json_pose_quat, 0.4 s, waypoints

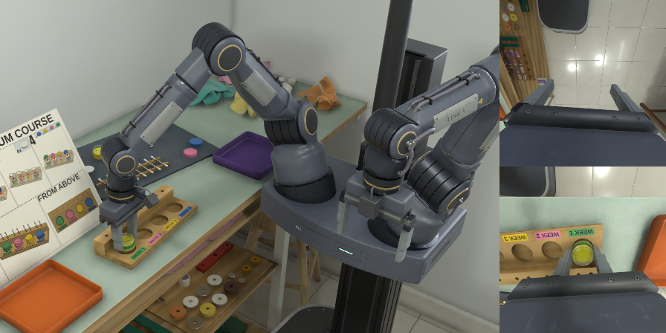R 503 -346 45, 0 0 -100, 99 16 0, 41. L 396 204 264, 0 0 -100, 0 100 0, 110. Base. Camera 1292 570 977, -69 -50 -52, -61 79 5
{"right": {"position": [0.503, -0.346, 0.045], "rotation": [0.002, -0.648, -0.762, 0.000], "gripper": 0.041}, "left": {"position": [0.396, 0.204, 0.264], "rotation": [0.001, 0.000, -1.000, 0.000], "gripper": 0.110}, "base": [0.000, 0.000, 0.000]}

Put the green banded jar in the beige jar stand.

{"right": {"position": [0.506, -0.346, 0.033], "rotation": [-0.001, -0.648, -0.762, 0.001], "gripper": 0.031}}
